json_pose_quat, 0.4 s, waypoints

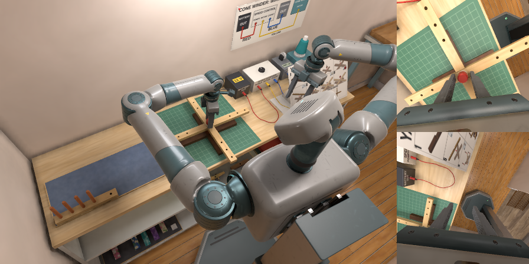R 407 -351 249, -3 14 -99, -97 -25 0, 60. L 556 -11 98, 0 0 -100, -96 29 0, 45. Base. Camera -155 410 1101, 54 -27 -80, -42 -90 3
{"right": {"position": [0.407, -0.351, 0.249], "rotation": [0.045, -0.790, 0.609, 0.056], "gripper": 0.060}, "left": {"position": [0.556, -0.011, 0.098], "rotation": [0.001, 0.598, -0.802, 0.001], "gripper": 0.045}, "base": [0.000, 0.000, 0.000]}

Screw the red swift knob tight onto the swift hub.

{"right": {"rotation": [0.049, -0.788, 0.611, 0.062]}, "left": {"rotation": [0.000, 0.903, -0.431, 0.001]}}
